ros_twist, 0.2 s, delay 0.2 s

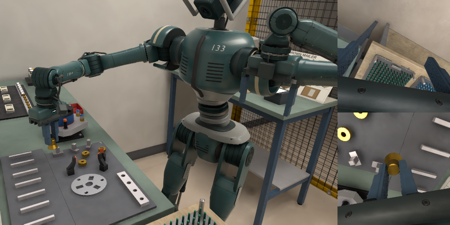R 555 -269 91, 1 0 -100, 97 24 1, 19. L 253 290 302, 0 0 -100, 0 100 0, 110. Base. Camera 934 519 536, -72 -58 -38, -64 76 6

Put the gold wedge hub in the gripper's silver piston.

right_twist: {linear: {x: -0.126, y: -0.185, z: 0.103}, angular: {x: 0.00, y: 0.00, z: 0.00}}
right_gripper: {position: 0.000}
left_twist: {linear: {x: 0.000, y: 0.000, z: 0.000}, angular: {x: 0.00, y: 0.00, z: 0.00}}
left_gripper: {position: 0.110}
cmd_vel: {linear: {x: 0.000, y: 0.000}, angular: {z: 0.00}}
